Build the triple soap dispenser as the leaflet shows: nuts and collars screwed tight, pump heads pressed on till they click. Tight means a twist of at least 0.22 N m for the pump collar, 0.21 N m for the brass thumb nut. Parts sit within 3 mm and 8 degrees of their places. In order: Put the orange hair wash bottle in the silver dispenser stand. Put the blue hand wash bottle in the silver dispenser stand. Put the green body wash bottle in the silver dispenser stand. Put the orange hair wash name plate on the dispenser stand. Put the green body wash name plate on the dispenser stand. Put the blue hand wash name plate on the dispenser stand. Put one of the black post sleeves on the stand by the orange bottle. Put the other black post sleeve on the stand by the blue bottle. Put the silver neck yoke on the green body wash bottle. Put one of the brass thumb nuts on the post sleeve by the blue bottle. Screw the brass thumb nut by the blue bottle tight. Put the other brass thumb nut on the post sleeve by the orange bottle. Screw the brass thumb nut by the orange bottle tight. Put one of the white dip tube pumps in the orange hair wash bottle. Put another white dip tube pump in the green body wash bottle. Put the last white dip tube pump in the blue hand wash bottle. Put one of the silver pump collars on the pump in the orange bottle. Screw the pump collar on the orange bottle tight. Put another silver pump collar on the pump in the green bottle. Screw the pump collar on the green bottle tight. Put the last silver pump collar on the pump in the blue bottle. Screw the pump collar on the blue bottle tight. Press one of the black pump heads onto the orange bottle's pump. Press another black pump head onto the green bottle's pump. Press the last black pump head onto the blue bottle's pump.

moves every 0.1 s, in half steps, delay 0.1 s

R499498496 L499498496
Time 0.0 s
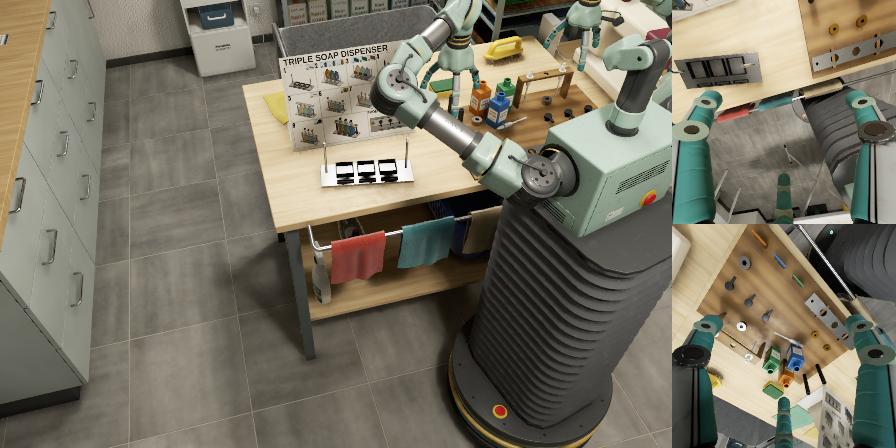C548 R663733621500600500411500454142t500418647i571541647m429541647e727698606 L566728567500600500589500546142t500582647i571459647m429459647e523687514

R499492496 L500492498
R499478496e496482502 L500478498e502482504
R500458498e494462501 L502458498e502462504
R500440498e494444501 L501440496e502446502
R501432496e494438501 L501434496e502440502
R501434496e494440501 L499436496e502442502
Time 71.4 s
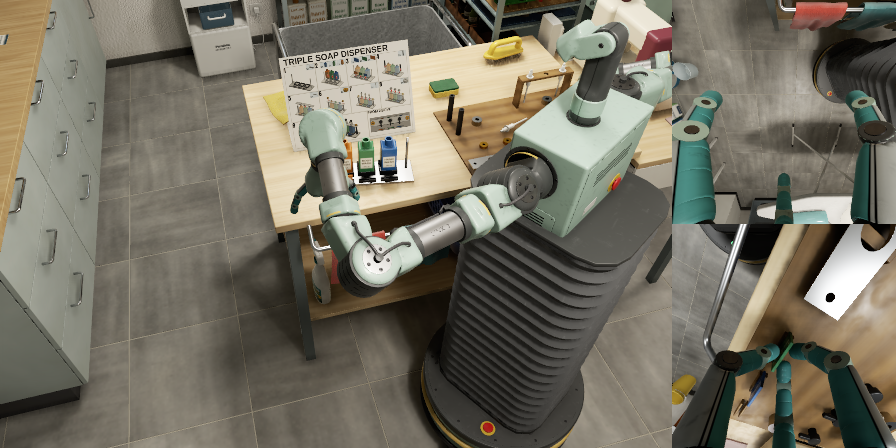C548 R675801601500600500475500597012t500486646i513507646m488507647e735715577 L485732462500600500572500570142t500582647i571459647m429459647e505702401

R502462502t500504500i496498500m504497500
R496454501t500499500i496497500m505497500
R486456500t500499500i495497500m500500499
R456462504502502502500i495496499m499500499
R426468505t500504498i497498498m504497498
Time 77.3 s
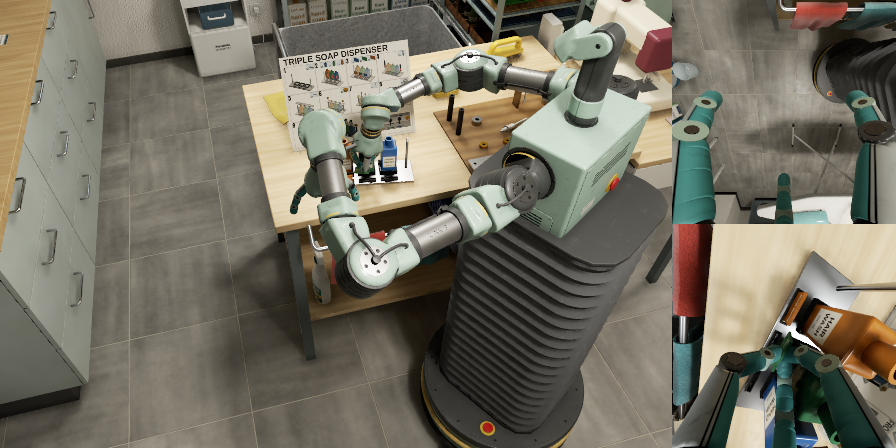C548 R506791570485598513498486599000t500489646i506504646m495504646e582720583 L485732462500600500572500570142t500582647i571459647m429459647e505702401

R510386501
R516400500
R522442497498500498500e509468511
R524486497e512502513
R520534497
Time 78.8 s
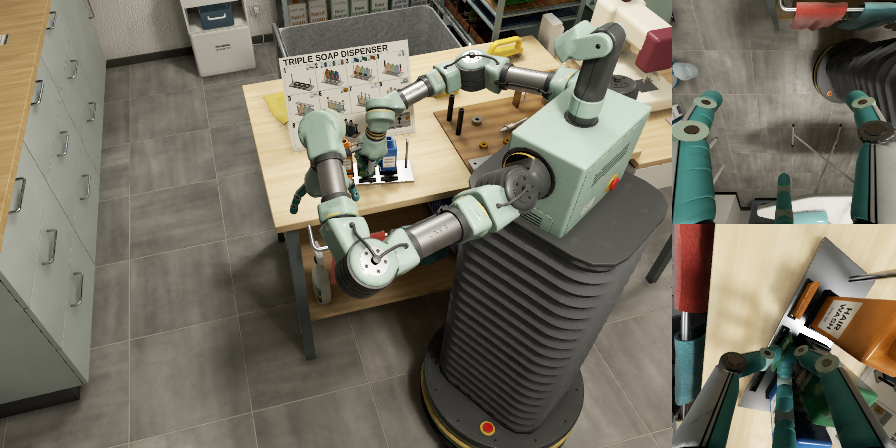C548 R510796569486598512499488599000t500489646i506504646m495504646e584722585 L485732462500600500572500570142t500582647i571459647m429459647e505702401

hold
R506502499
R508508497498498502500
R508512497
R508512499500498500500
R508508499499500496500
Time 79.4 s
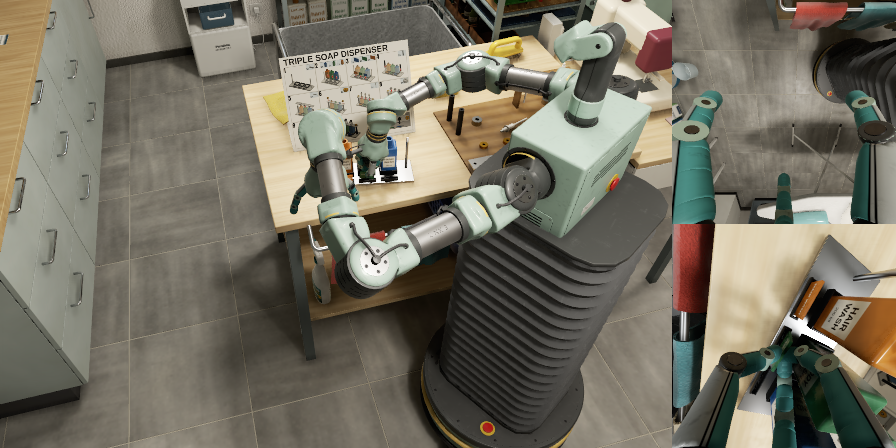C548 R510797569485598511498488599000t500489646i506504646m495504646e584723586 L485732462500600500572500570142t500582647i571459647m429459647e505702401

R510504499501500490500
R506504499502500484500
R500504498501500478500
R498506498501500480500
R498508496502500486500
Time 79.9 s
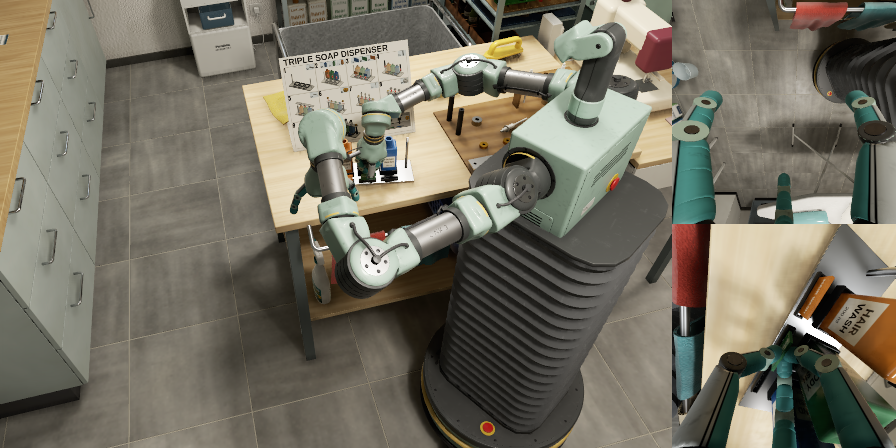C548 R511799569494599512497488599000t500489646i506503646m495504646e582723582 L485732462500600500572500570142t500582647i571459647m429459647e505702401

R500506502507500493500
R501504506510500499500
R501500506510500501500
hold
hold
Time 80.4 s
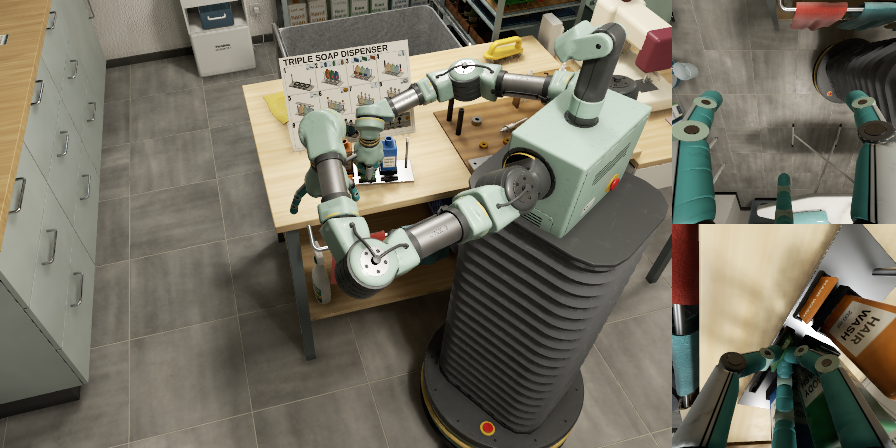C548 R510800570498599516496484599000t500489646i506504646m495504646e578723576 L485732462500600500572500570142t500582647i571459647m429459647e505702401

Ri482489486
hold
hold
R504498503t500508496i490494494m510494494
Rt500501500i500500501m501500500
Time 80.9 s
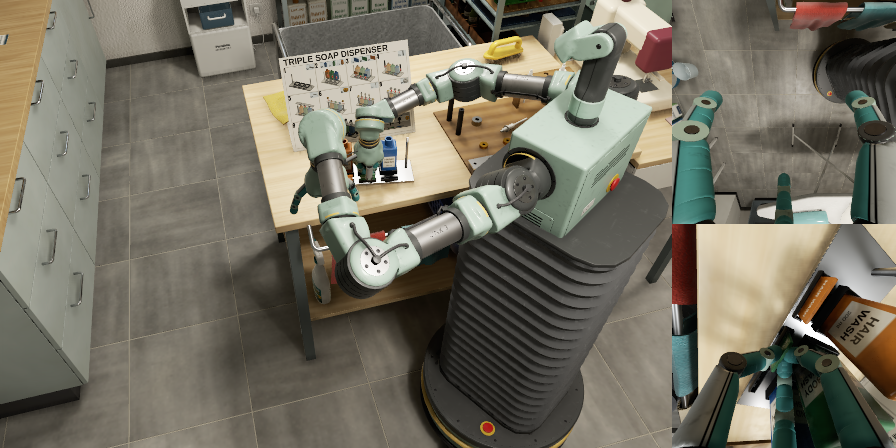C548 R510800570498599517496483598000t500489646i506504646m495504646e578723576 L485732462500600500572500570142t500582647i571459647m429459647e505702402

Rt500498500i501501500m499501500
R506498501t500497500i502501500m498501500
R504486499t500496500i503501499m497501499
R504472498t500495500i506503500m493503500
R503452492
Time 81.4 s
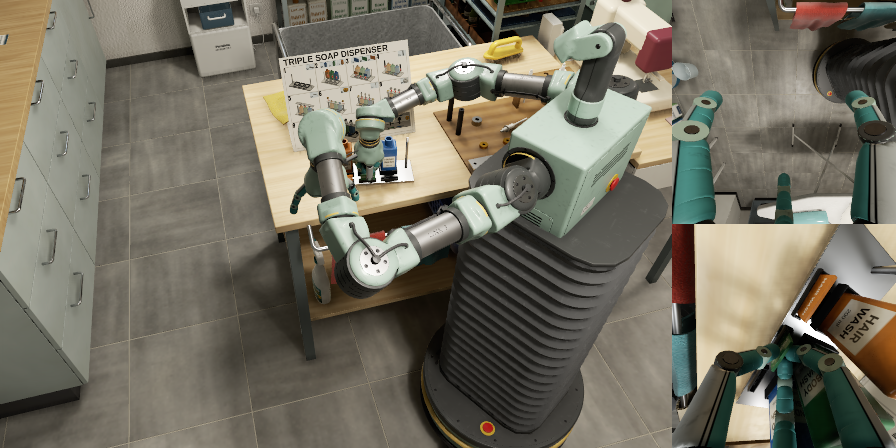C548 R510800570498599517496483598007t500485647i509506646m492506646e578723576 L485732462500600500572500570142t500582647i571459647m429459647e505702402

R504440487t500499500
R506424487t500501500m497501500
R507412489i501500500
R505402495i501500500
R506400497
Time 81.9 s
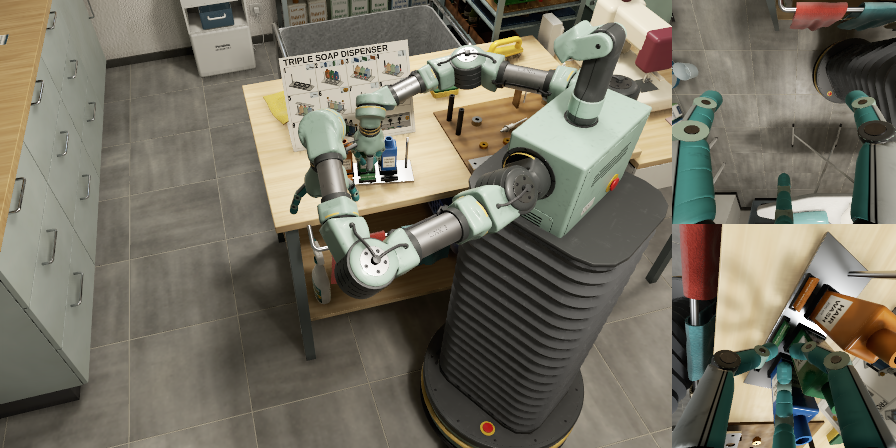C548 R510787568498598517496483598017t500483647i514508647m486508646e578715578 L485732462500600500572500570142t500582647i571459647m429459647e505702401

R506408501e500450500
R508422501
R508448501
hold
hold
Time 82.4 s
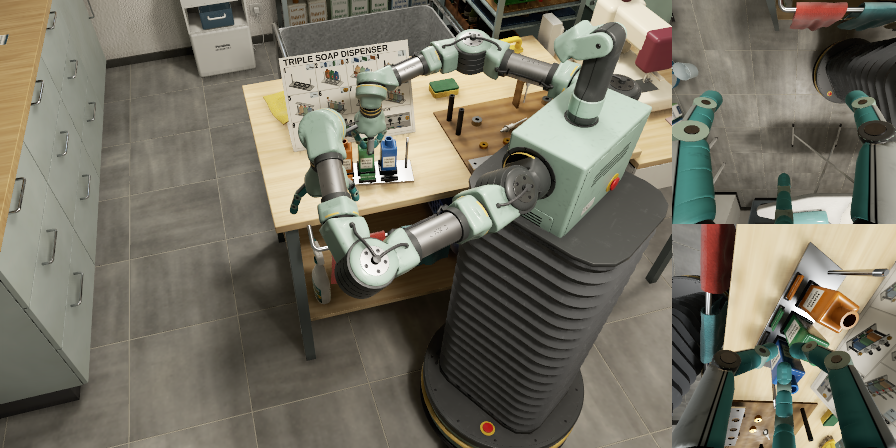C548 R511772568498598517496483598017t500483647i514508647m486508646e579705580 L485732462500600500572500570142t500582647i571459647m429459647e505702401

hold
hold
B499499500
B496494500
B488485500
B479475499
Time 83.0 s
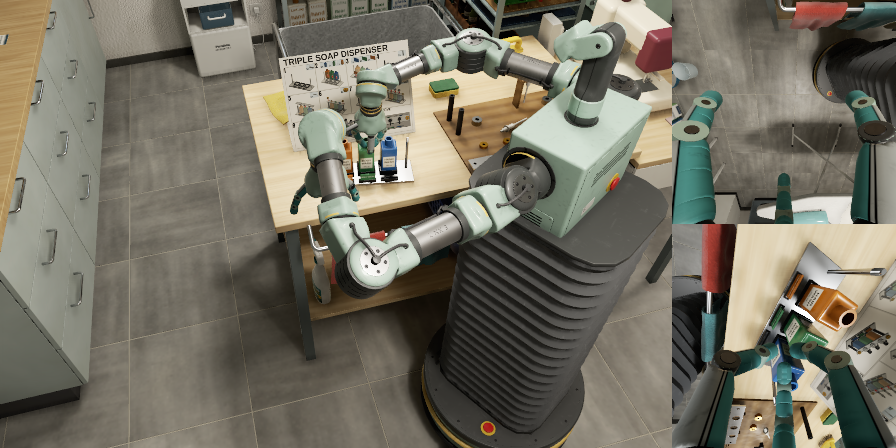C548 R511772568498598517496483598017t500483647i514508647m486508646e580704580 L485732462500600500572500570142t500582647i571459647m429459647e506702402

B472466499
B466458499
B462453499
B461451499
B462452499
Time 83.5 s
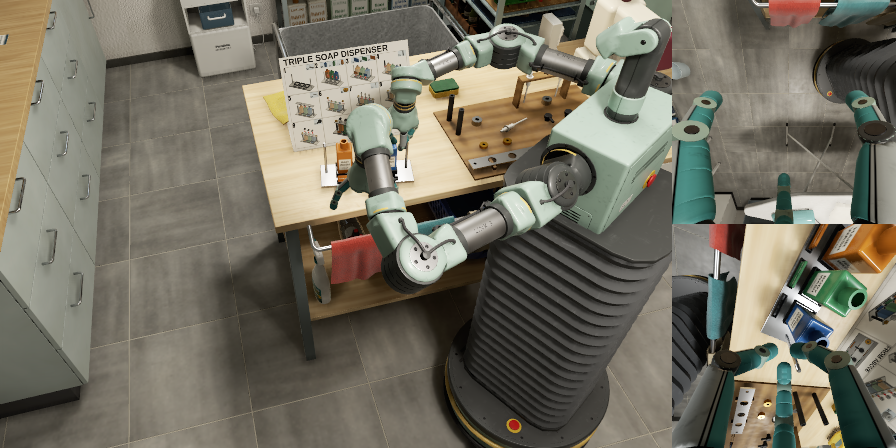C548 R537771571498598517497483598017t500483647i514508647m486508646e606703583 L511731465500600500572500569142t500582647i571459647m429459647e530702404

B465456499
B469462499
B476470499
B484480499
B492491499
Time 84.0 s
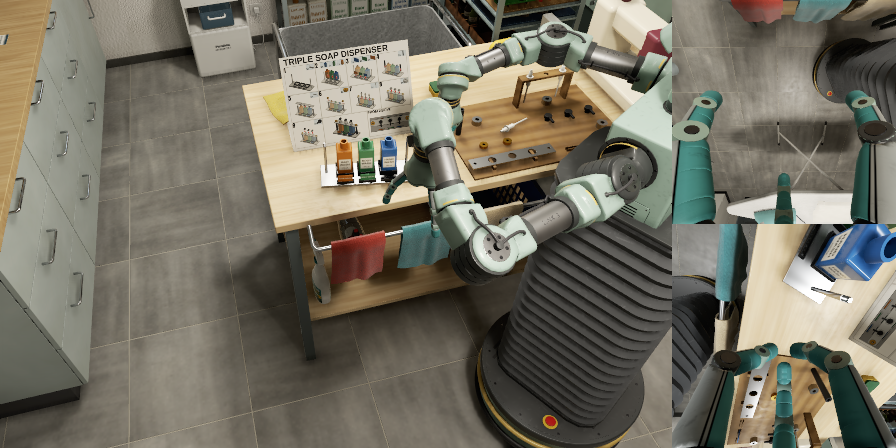C548 R565771574498599517497483598017t500483647i514508647m486508646e633704584 L539731468500600500572500569142t500582647i571459647m429459647e558702407

hold
R494500497
hold
hold
hold
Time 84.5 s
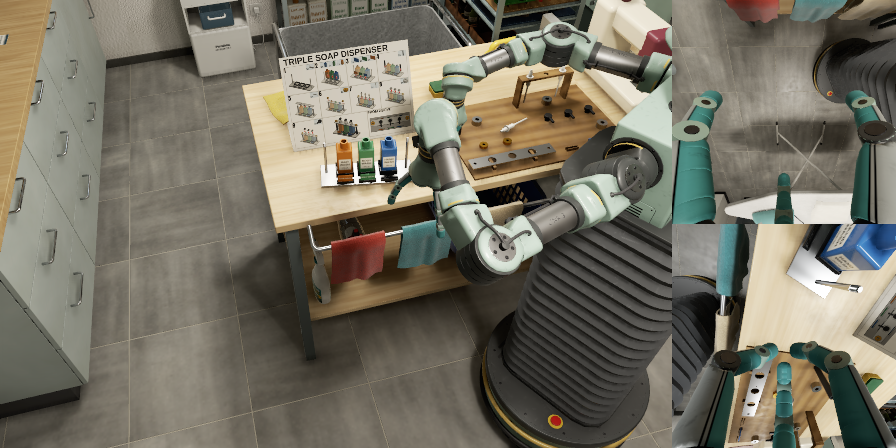C548 R567772574499599517497483598017t500483647i514508647m486508646e636704584 L540733468501600500572500569142t500582647i571459647m429459647e560702407

hold
hold
hold
hold
hold
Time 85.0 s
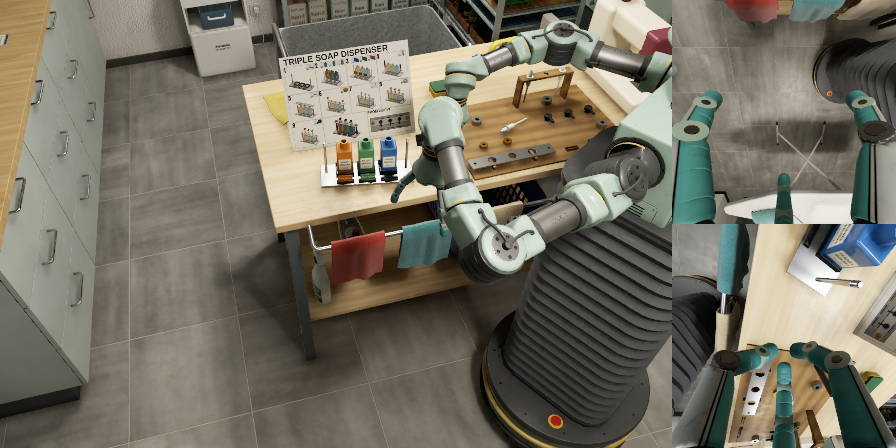C548 R568771574498599517497483598017t500483647i514508647m486508646e636704585 L541732468500600500572500569142t500582647i571459647m429459647e561702407

hold
hold
hold
R529502504t500497500i503502500m497502500
R556506511498498500500
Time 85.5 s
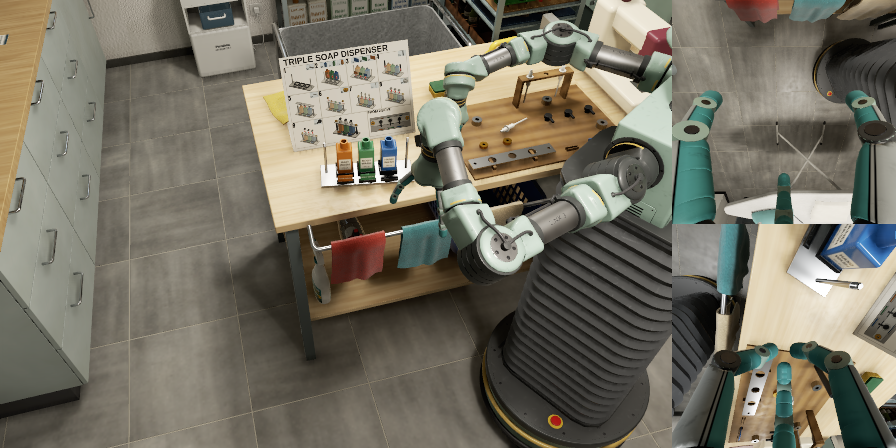C548 R568771574498598517497483598017t500483647i514508647m486508646e636704585 L541732468500600500572500569142t500582647i571459647m429459647e561702407

R591512521496496499500t500497500
R619516529494494499500
R639518533494492499500
R649520531494492499500
R651520531494492497500e608514591
